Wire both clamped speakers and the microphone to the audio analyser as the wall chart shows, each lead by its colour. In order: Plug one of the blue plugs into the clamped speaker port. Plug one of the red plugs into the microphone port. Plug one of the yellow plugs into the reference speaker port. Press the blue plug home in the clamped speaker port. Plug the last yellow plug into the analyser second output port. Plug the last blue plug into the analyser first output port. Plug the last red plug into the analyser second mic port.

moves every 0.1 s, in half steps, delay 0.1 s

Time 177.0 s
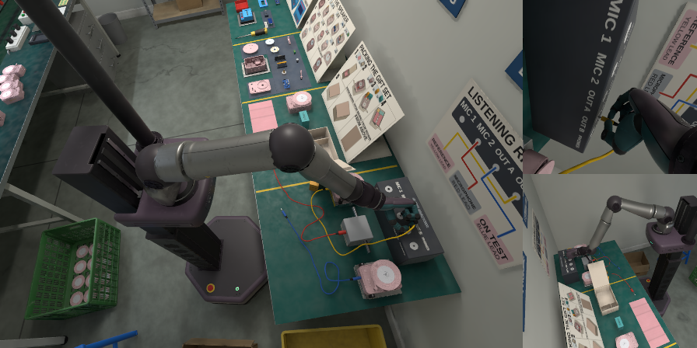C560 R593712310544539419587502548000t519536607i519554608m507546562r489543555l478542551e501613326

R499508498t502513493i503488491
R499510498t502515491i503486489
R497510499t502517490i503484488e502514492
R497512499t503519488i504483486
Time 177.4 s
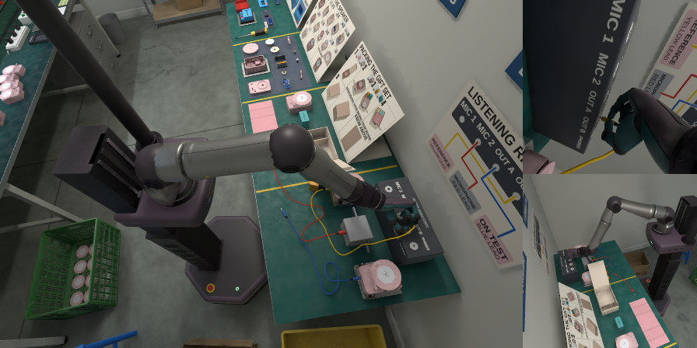C560 R593713310544539419588502548000t519536607i519554608m507545562r489543555l478542551e501614326

Rt503521486i505481485
R498514497
hold
hold
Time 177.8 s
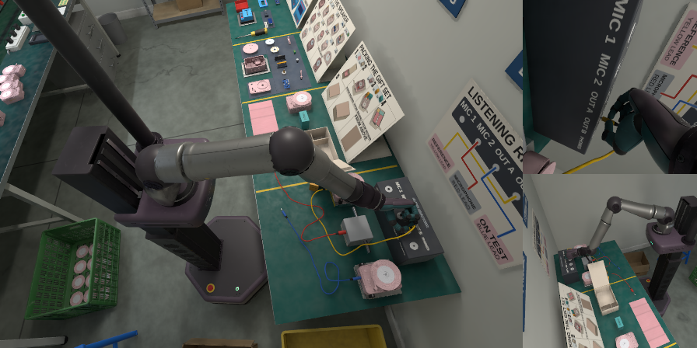C560 R593713310544539419587502548000t518536607i519554608m507545562r489543555l478542551e501615325

hold
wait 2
R494510499
R493510500
hold
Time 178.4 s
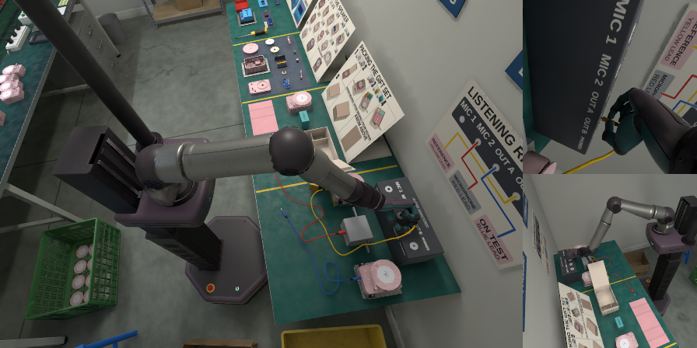C560 R593713310544539419587502548000t518536607i519554608m507545562r489543555l478542551e501615325

R493510497
R494512494
hold
R497512495
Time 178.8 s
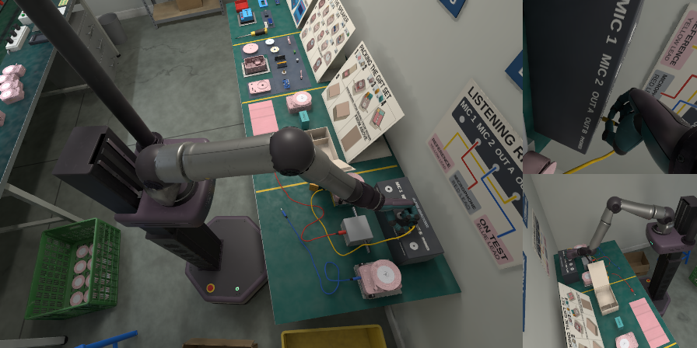C560 R593713310544539419587502549000t518536607i519554608m507545562r489543555l478542551e501615325

R498512494
R499512496
R501512497
hold
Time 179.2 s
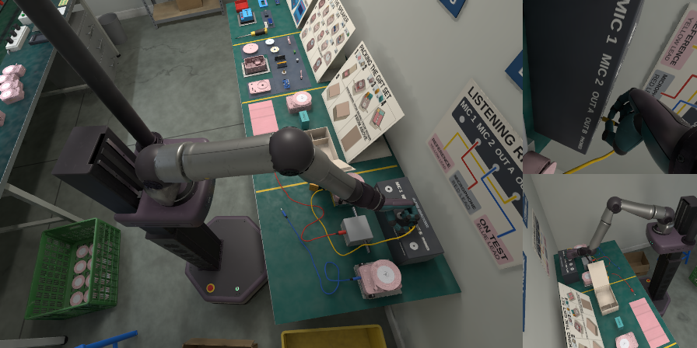C560 R593713310544539419587502549000t518536607i519554608m507545562r489543555l478542551e501615325

R500512500
hold
R498512501
hold
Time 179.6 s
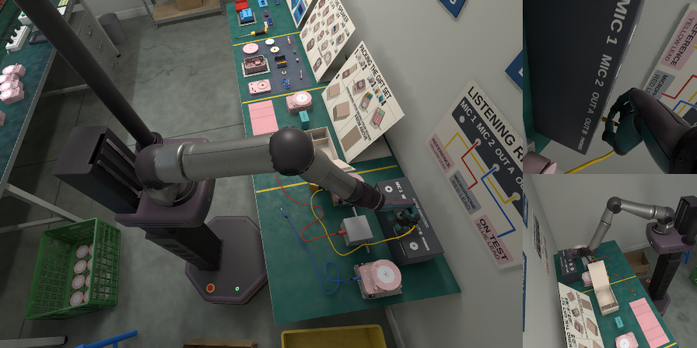C560 R593714310544539419587502548000t518536607i519553608m507545562r489543555l478542551e501615326

R496512501
hold
R496510498
hold
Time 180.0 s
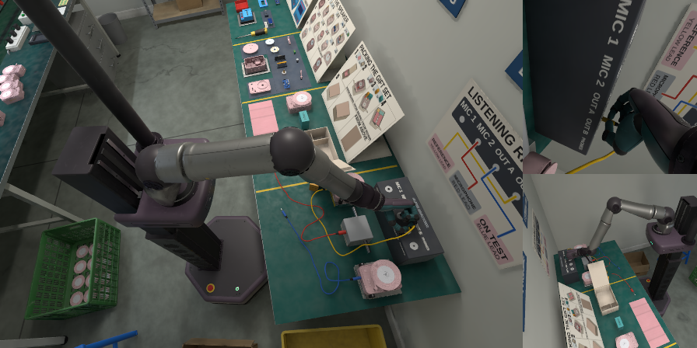C560 R593714310544539419587502548000t518536607i519553608m507545562r489543555l478542551e501616326

hold
hold
R494508499
R492508498
hold
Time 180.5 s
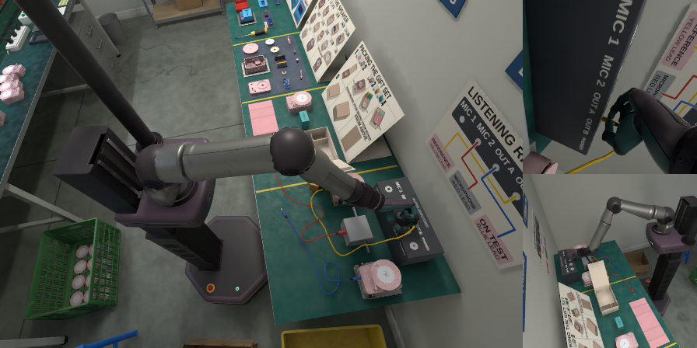C560 R593714310544539419587502548000t518536607i519554608m507545562r489543555l478542551e501616326

R492510496
R494510494
R496510493
hold
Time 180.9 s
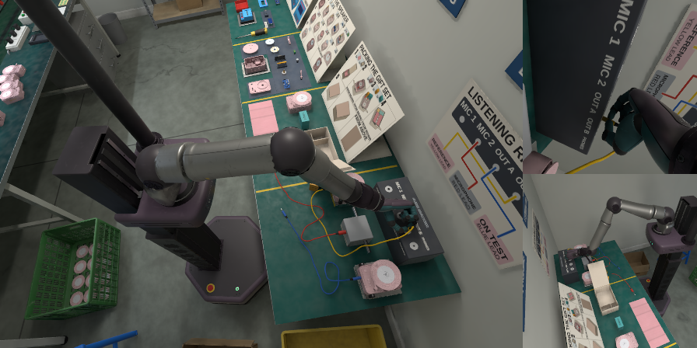C560 R593714310544539419587502549000t518536607i519554608m507545562r489543555l478542551e501615325

R497512495
R499512496t505521486
hold
R499512498
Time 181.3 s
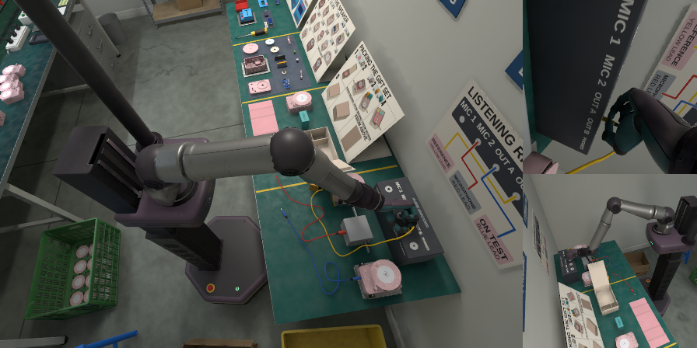C560 R593714310544539419587502549000t518536606i519554608m507545562r489543555l478542551e501616325

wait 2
R497510499
hold
R496510501
R494510499
